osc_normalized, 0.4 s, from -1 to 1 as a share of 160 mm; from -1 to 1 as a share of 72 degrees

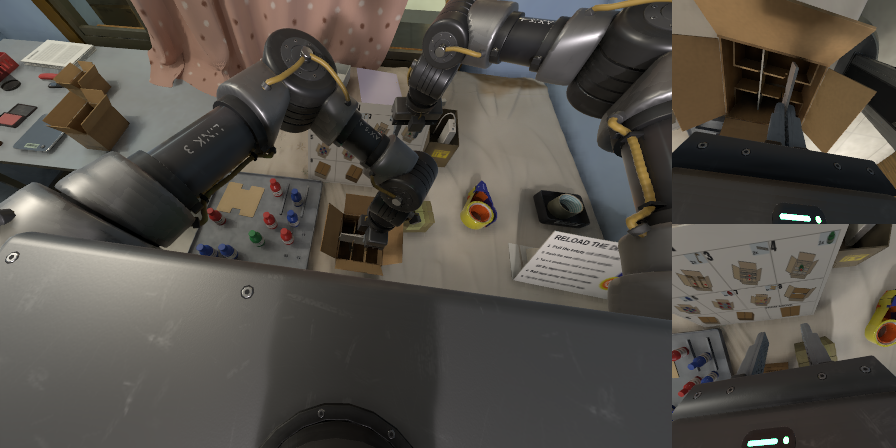R 644 -122 290, 26 0 -97, 11 -99 3, 46. L 351 -50 166, 0 12 -99, -100 0 0, 2. Base. Camera 110 8 773, 41 6 -91, 14 -99 0

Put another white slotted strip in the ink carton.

[0.000, 0.000, 0.000, 0.000, 0.000, 0.000, 0.16, 0.001, -0.017, -0.093, -0.025, 0.007, 0.000, 1.00, 0.000, 0.000, 0.000]
